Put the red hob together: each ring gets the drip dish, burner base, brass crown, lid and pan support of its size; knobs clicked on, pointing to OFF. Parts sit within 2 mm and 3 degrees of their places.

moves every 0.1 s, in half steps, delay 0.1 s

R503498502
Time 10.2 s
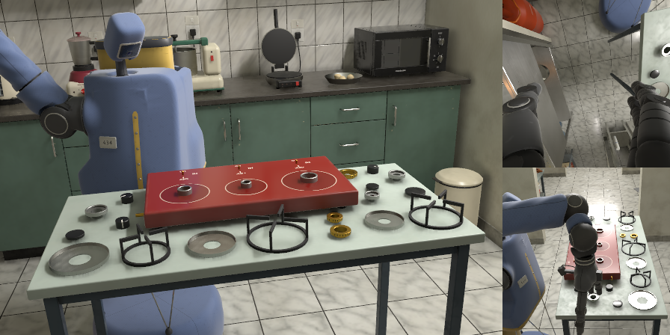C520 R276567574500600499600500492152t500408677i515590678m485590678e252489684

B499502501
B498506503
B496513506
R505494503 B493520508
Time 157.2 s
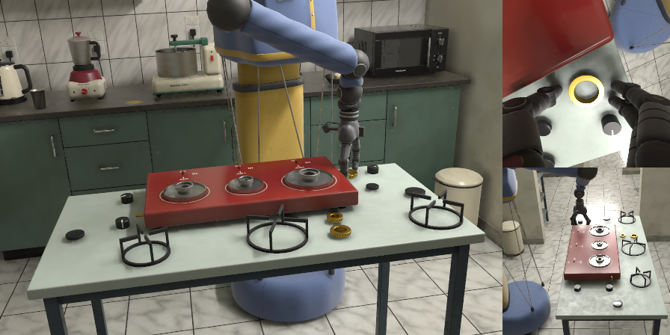C520 R575651650500600501536499593084t500446677i515552678m485553678e486515616

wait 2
Rt500507500i500493500m500493500
Rt500512500i500488500m500488500
Rt500512500i500488500m500488500
Rt500512500i500488500m500488500
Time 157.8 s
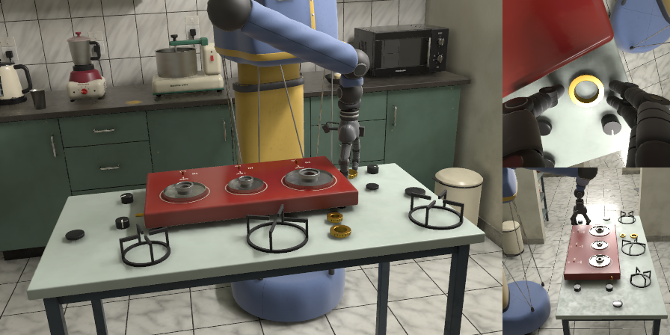C520 R575650650499600500536500593072t500452677i515547678m485547678e486515616

Rt500511500i500489500m500488500
Rt500502500i500499500m500499500
Rt500507498i500496499m500497499
Rt500512496i500492498m500493498
Ri500491498m500491498
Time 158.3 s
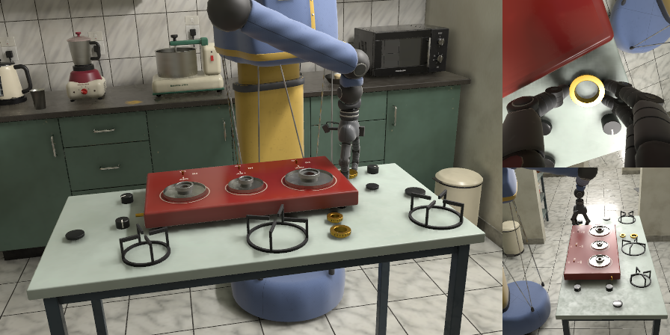C520 R575650650499600500536500593056t500460677i515539678m485539678e486515616

Rt500514497i500488498m500488498
hold
hold
R502494501
R501488503
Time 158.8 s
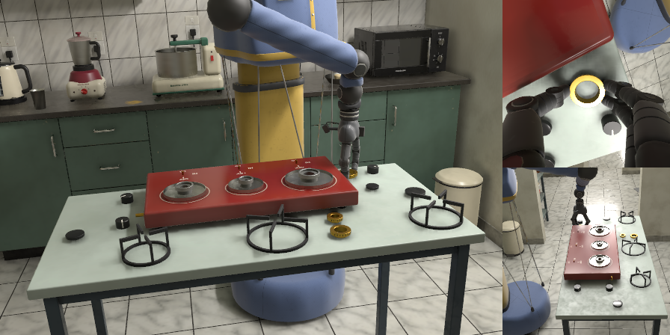C520 R575651650499600501536500593054t500461676i515538678m485539678e486515616

R501476503
R501466503
R501454503
R501446503
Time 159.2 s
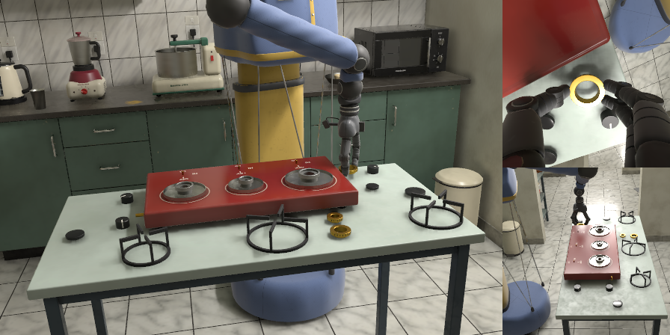C520 R575646650500600500536500593054t500461676i515538678m485538678e485513616

R501438503
R499432502499502502500e490454494
R498428499499506502500e487452495
R496428495500508500500e483454497
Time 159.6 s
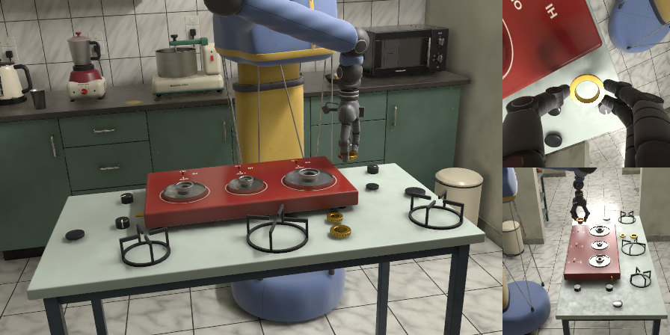C520 R574632650500600500537500593054t500461676i515538678m485538678e483505615

R484440484500508500500e469460499
R473450471500510500500
R463468456502510501500
R457486450502508501500
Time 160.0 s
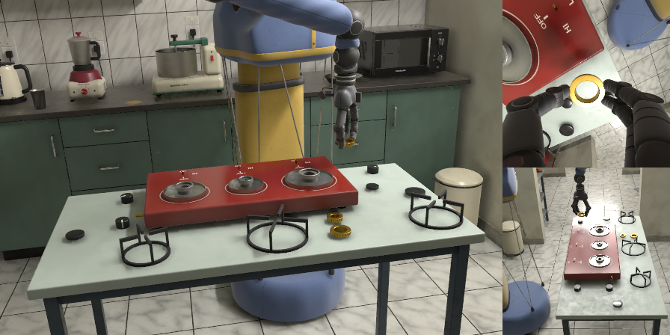C520 R570621645500600500543500590054t500461676i515538678m485538678e477496615

R456496448499508502500
R458496449497510501500
R459496450499510502500e445494504
R458496449500508500500e446492506
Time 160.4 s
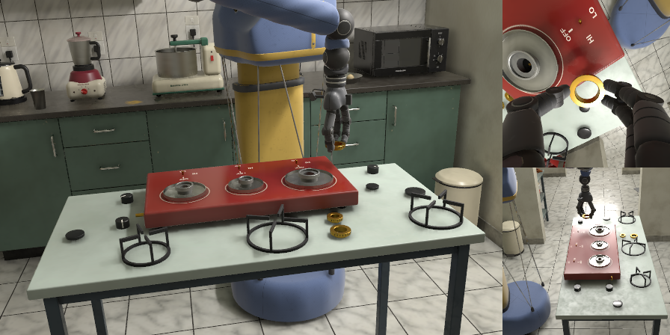C520 R560620634500600500549500587054t500461676i515538678m485538678e465494616

R458496449500508500500
R457494450498510499500
R454498451497510501500
R455496450497508501500
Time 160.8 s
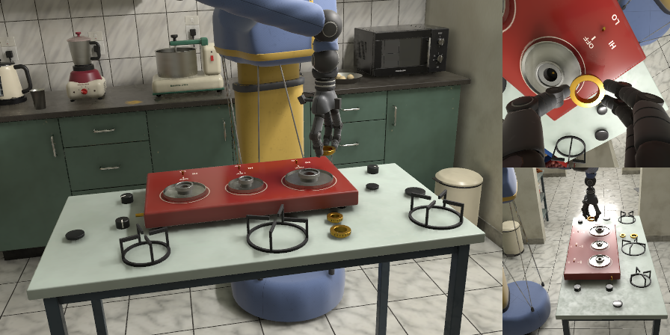C520 R552620624500600500554500584054t500461676i515538678m485538678e453493618

R456498448500506500500e453496510
R458500451500504500500e457496511
R466508458e469504506
R473518466e482514504
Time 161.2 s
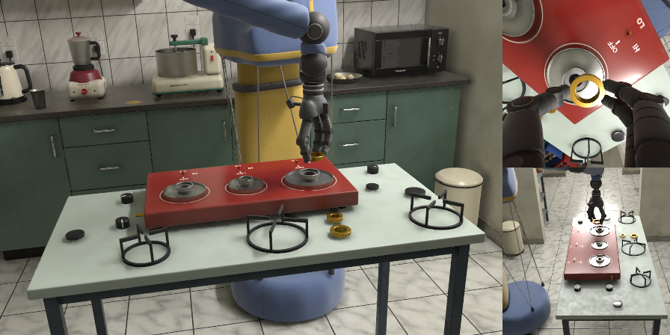C520 R541621612500600500558500582054t500461676i515538678m485538678e444492620

R485522478e492512502
R492526493
R498516499
R502506501
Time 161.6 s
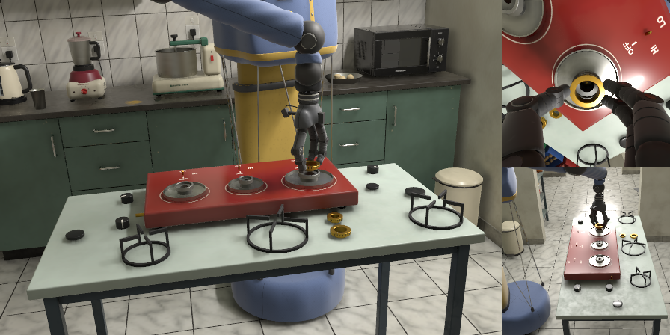C520 R538626608500600500558500582054t500461676i515538678m485538678e442494621

R502502501
hold
R501496503
hold
hold
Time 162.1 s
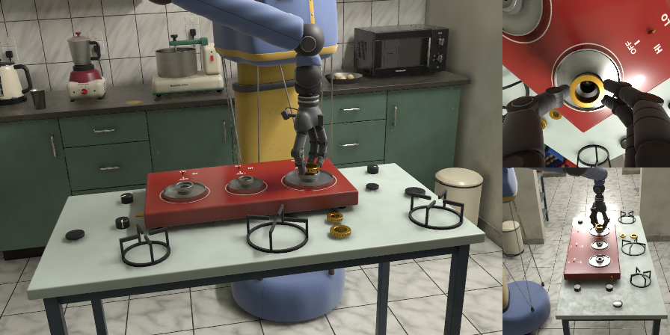C520 R538627607500600500558501582054t500461676i515538678m485538678e442495621

hold
R500496504
R500498504
R502498505
R502500505
R500500504
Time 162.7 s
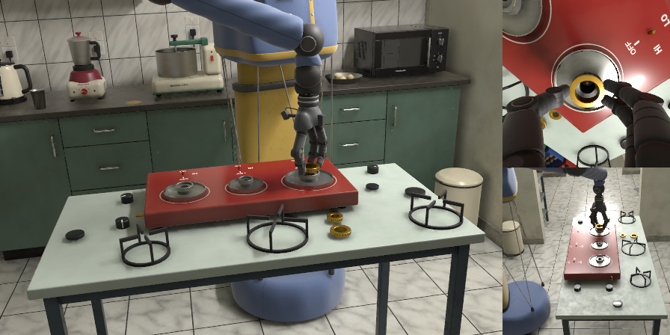C520 R538628608500600499558501582054t500461676i515538678m485538678e442495621

R501502503
R501500503
hold
hold
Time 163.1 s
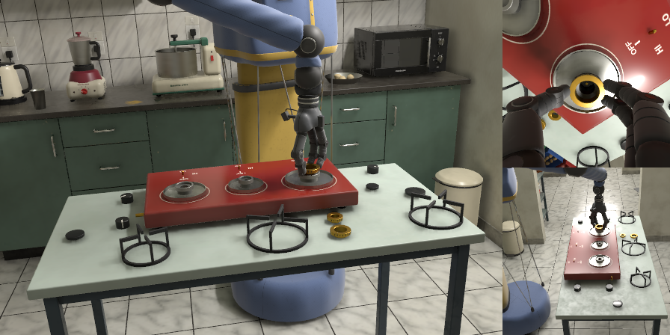C520 R538628608500600499558501582054t500461676i515538678m485538678e442496621

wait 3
R501500503
R501502503
R500502504
R501502503
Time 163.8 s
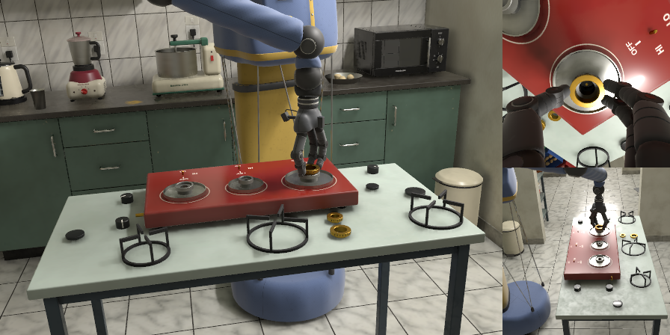C520 R538629608500600500558501582054t500461676i515538678m485538678e442496621

R501502503
R501502503
R501500503
R501500503
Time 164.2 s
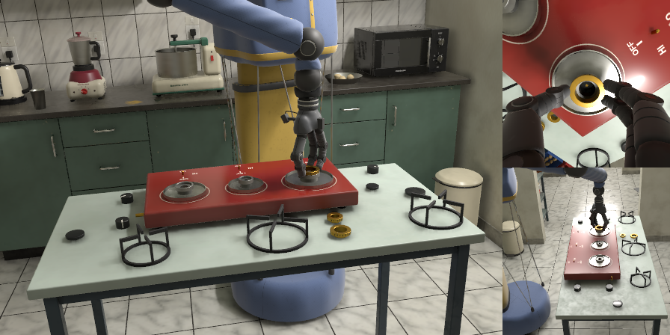C520 R538630608500600500558501582054t500461676i515538678m485538678e442497621

R501496503
hold
hold
hold
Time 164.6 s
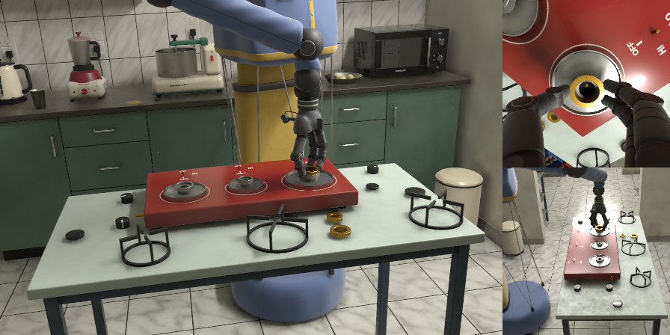C520 R538630608500600500558500582054t500461676i515538678m485538678e442497621

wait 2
Rt500508499i500493499m500494499
Rt500501500i500499500m500499500
Rt500499500i500501500m500501500
Rt500498500i500503500m500503500
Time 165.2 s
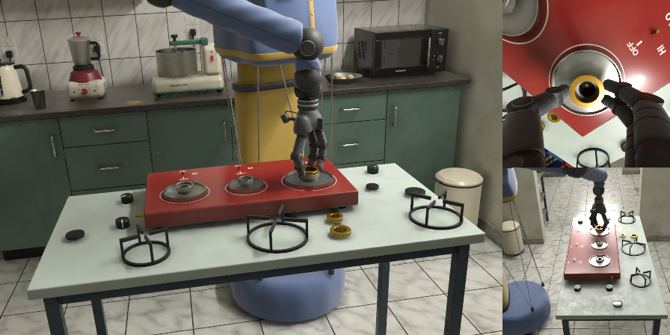C520 R538630608500600500558500582056t500460677i515539678m485539678e442497621

Rt500497500i500504500m500504500
Rt500493500i500507500m500507500
R503498504t500489500i500511500m500510500
hold
hold
